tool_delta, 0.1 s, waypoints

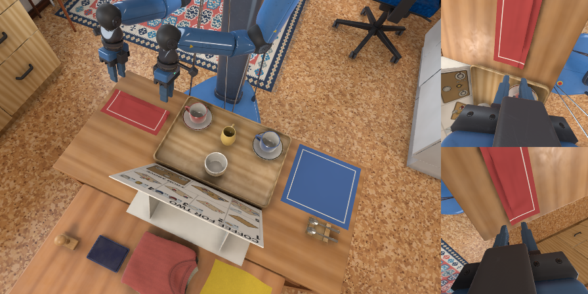R -327 818 658, -11 97 -23, -52 -25 -82, 29. L -139 811 572, -12 96 -26, 39 29 88, 24. Base. Camera 926, 6 91 42, 100 -7 0

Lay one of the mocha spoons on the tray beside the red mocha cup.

R515507504505497530497 L440482497500499500500 B500499500
